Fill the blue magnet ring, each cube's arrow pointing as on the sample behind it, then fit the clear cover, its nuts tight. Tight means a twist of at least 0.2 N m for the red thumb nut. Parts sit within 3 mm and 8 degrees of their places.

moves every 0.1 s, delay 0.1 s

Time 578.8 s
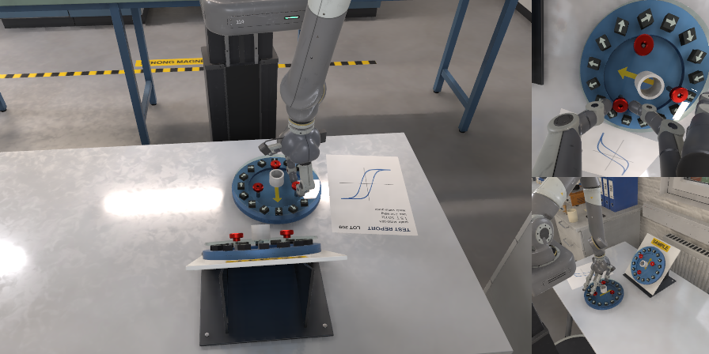C543 R519701457502600499469501595026t500474676i530625657m500524678r470624657e531536459

Rt500506498i500498501m500490497r500498502
Rt500513495i500495504m500479492r500493506
R500500500500503500500t500518493i500493506m500472488
R500499500500517500500t500516494i500492506m500476489r500492506
R500499500500533500500i500492506m500477491r500492506
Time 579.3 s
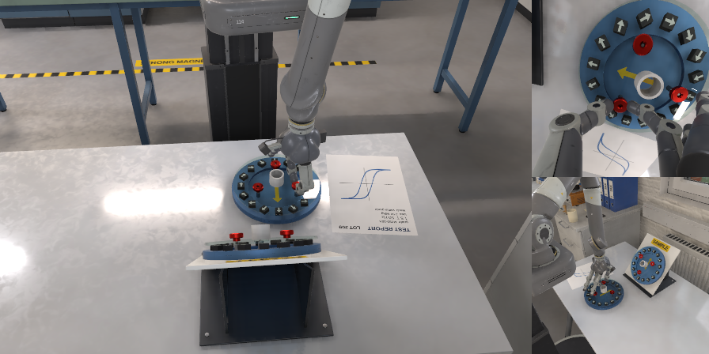C543 R519702457502600499471501596021t500477675i530621660m500520677r470619661e531536459

R500499500500541500500t500514495i500492506m500478491r500492506
R500499500500542500500i500492505m500479492r500492505
R500499501500542500500t500513496i500492505m500480492r500492505
R500499501500542500500i500492505m500481493r500492505
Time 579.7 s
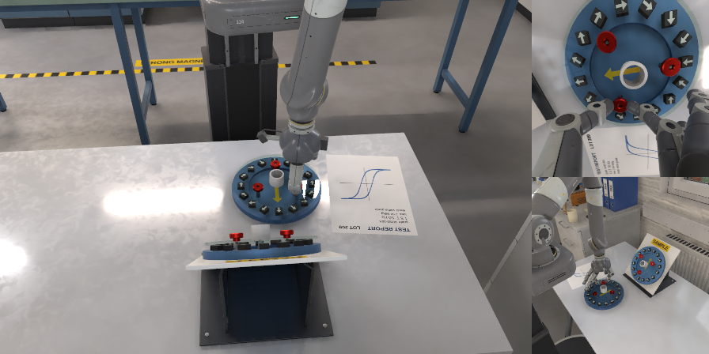C543 R518702458501600498527501596020t500477675i530611668m500520677r470610668e527535457

R500500500500541499500t500512496i500492505r500492505e484499492
R500500500500541499500i500492505m500482493r500492504
R500499500500541500500t500511496i500493503m500484494
R500499501501538500500r500496502
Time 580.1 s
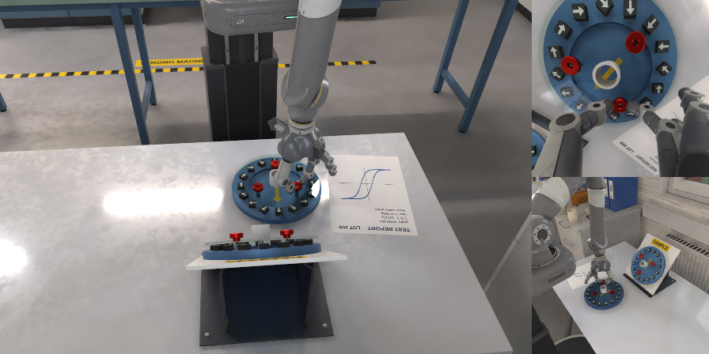C543 R518702458500600498580501560021t500476675i530601674m500520677r470601674e521535454

R500499501500524500500t500510497i500497501m500485495r500496502
Ri500497501m500486495
Ri500498501
Rt500509497m500486495r500499500
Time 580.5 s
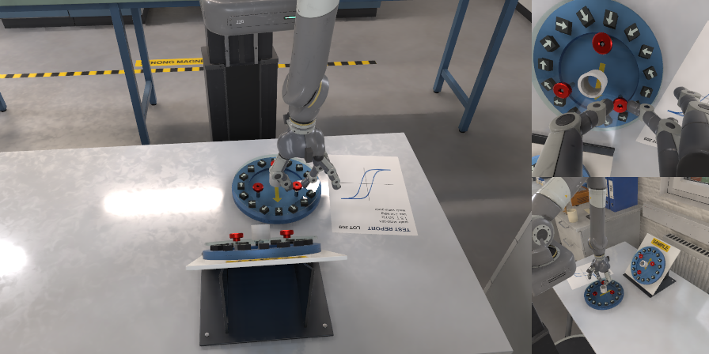C543 R519701459499600498596502526021t500476675i530596675m500521678r470596676e520535453

Rt500507498m500490497
Rt500502499m500496499
Rt500499500i500501500m500501500r500501500
Rt500498500m500502500
Rt500497500m500503500
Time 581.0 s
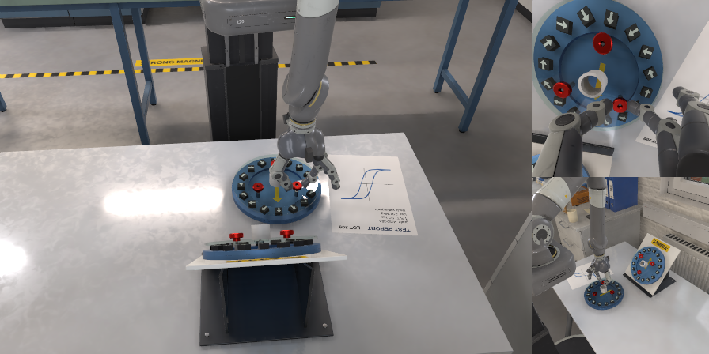C543 R519701459499600498596501527024t500475676i530596676m500522678r470595676e520535453

R500500500t500496500m500504500
hold
Rt500498500i500513493m500503500r500513493
Ri500520488r500520488
Ri500520487r500522486
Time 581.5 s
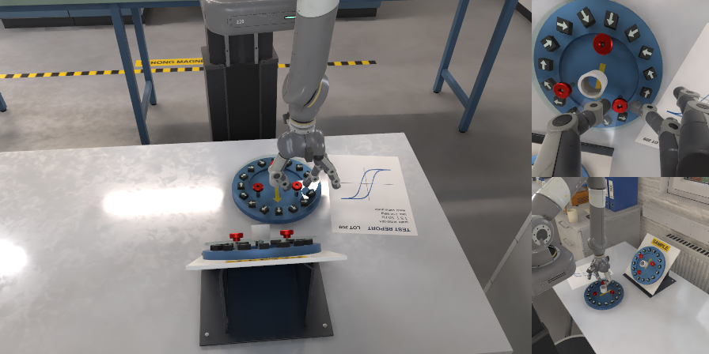C543 R519701459499600498596501527032t500471676i530598675m500526678r470597675e520535454

R500500500500497500500i500515489r500515489
R500500500500482500500i500511492r500511491
R500500500500467500500i500507494r500507494
R500500500500460500500i500504496
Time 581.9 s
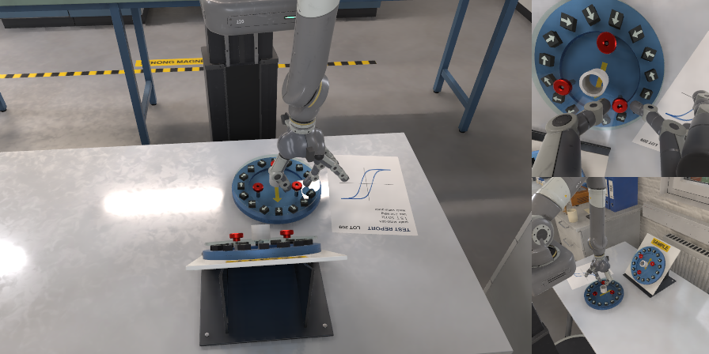C543 R518701459499600498592501538032t500471676i530620661m500527678r470620661e521535454

R500500499500458500500i500502498
R500500499500458500500r500501499
R500500500500458500500
R499500500500459500500e507501503
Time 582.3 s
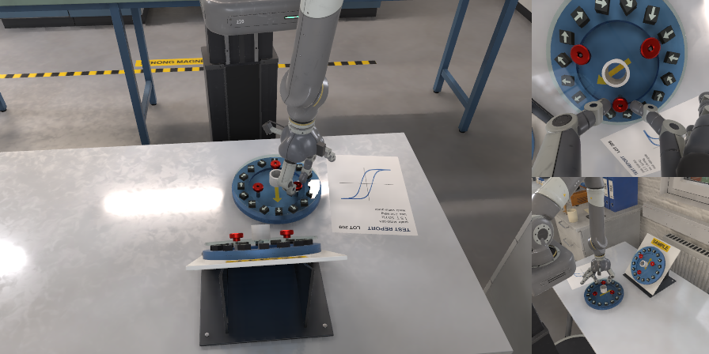C543 R518701458501600498551501586033t500471676i530624657m500527678r470624657e524535455

R499501500500459500500e507501503
R499501499500459500500e510502505
R500500500500462500500e511501506
R501500500500477500500e508500504
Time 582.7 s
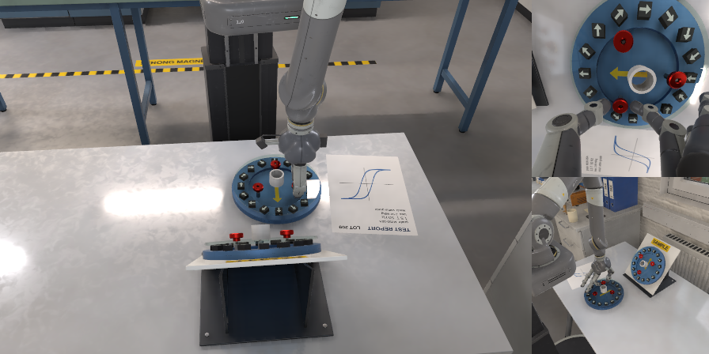C543 R518702457502600499489501599033t500471676i530624657m500527678r470624657e528536457

R500500500500493500500e504500501
Re501500500
hold
Rt500504500m500496500
